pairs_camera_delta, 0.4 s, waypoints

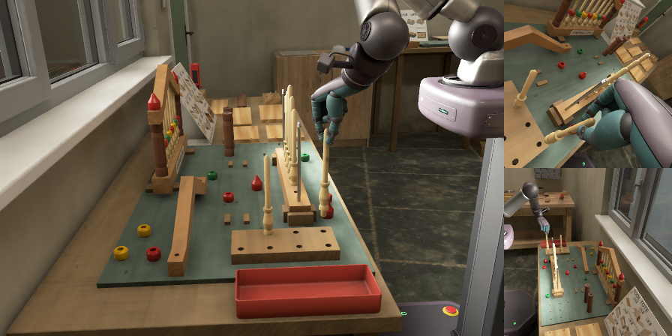R 151 -63 901, 0 92 39, -51 -33 79, 0, tips 15 36 124, 16 57 126, 7 45 63, -10 43 56, -22 42 51. Base. Camera 510, -3 -94 -35

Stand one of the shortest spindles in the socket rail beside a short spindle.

position x=+20 y=-45 z=+90 rotation rx=+0.4 ry=+11.9 rz=+4.6 thumb thumb_x=+2 thumb_y=+14 thumb_z=-4 index index_x=+2 index_y=-13 index_z=-5 ring ring_x=+0 ring_y=+1 ring_z=+0 little little_x=+0 little_y=+0 little_z=+0 | base forward=+0 left=+0 turn_left=+0.0
